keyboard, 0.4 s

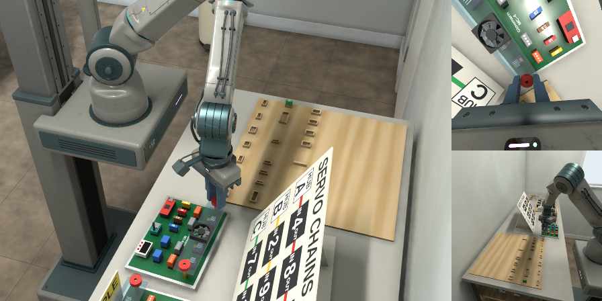R -18 919 854, 0 100 0, -66 0 76, 22. Base. Camera 1835, 0 67 74, 100 0 0

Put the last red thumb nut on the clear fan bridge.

> d1 e50 x22
